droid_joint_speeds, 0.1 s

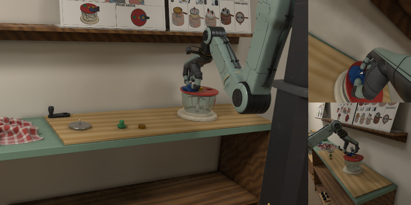R joints 8 7 118 0 -86 -2, 590 -55 956, 1 -2 -100, 99 -11 1, 20, tips 22 29 129, 23 83 131, 8 52 89, -13 48 80. Torso joints 711. Camera -775 794 1303, 86 -43 -25, -43 -90 7

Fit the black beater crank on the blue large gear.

[0.00, 0.03, 0.05, 0.00, -0.07, 0.00, 0.83, 0.000, 0.000, 0.000, 0.000, 0.000, 0.000, 0.000, 0.000, 0.000, 0.000, 0.000, 0.000, 0.001]
